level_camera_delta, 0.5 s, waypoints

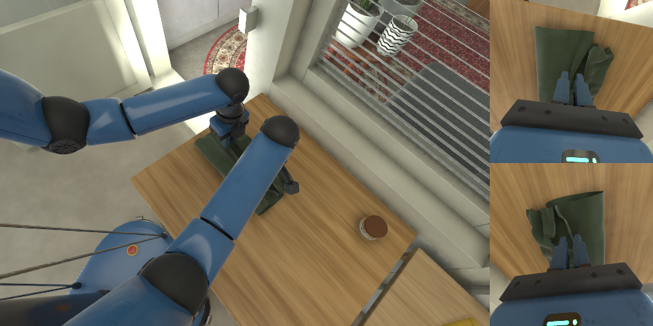R 107 625 260, 0 100 0, -76 0 -65, 14. L 11 625 373, 0 100 0, 76 0 65, 14. Base. Camera 679, 9 90 43, 100 -9 0

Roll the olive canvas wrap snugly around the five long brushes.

R482482485520500477532 L482483484520500477534
